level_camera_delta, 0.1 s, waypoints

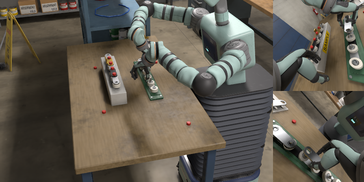R 22 853 1615, -22 97 -3, 96 22 15, 15, tips 13 20 104, 13 58 106, 6 38 54. L -12 804 1392, 0 100 0, 84 0 -55, 50, tips 13 -8 105, 20 -70 105, 5 -70 105. Base. Camera 936, -2 53 85, 100 4 0

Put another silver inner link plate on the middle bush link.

R499504494499498500485t501508498i501492498m500500501 L500500501500500500501t500501500i500500500m500500500 B500500500
